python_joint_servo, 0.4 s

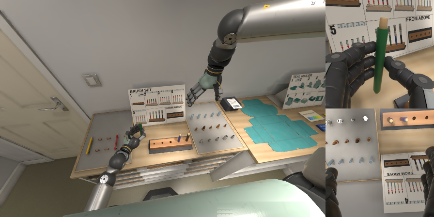R joints -39 140 45 112 -69 32 62, 493 -267 377, 0 0 -100, 0 100 0, 126, tips 0 -75 145, 23 74 147, 0 74 147, -23 74 147. L joints -22 9 -11 114 -15 -13 95, 519 79 133, 87 -44 -23, -45 -89 1, 8, tips 0 13 145, 23 -12 147, 0 -12 146, -23 -12 146. Torso joints 885. Base. Head -8 48. Camera 131 -12 750, 66 -9 -75, -14 -99 0
right.servo_j([-0.672, 2.443, 0.783, 1.948, -1.209, 0.553, 1.083])
right.gripper.move(0.126)
right.move_thumb(0.000, -0.075, 0.145)
right.move_index(0.023, 0.074, 0.147)
right.move_middle(0.000, 0.074, 0.147)
right.move_ring(-0.023, 0.074, 0.147)
left.servo_j([-0.377, 0.154, -0.188, 1.996, -0.258, -0.232, 1.654])
left.gripper.move(0.008)
left.move_thumb(0.000, 0.013, 0.145)
left.move_index(0.023, -0.012, 0.147)
left.move_middle(0.000, -0.012, 0.146)
left.move_ring(-0.023, -0.012, 0.146)
torso.move(0.885)
base.move(0.000, 0.000, 0.000)
head.move(-0.140, 0.839)

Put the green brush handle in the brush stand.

left.servo_j([-0.403, 0.121, -0.286, 1.921, -0.265, 0.011, 1.546])
left.gripper.move(0.000)
left.move_thumb(0.000, 0.000, 0.140)
left.move_index(0.023, -0.004, 0.144)
left.move_middle(0.000, -0.006, 0.145)
left.move_ring(-0.023, -0.006, 0.145)
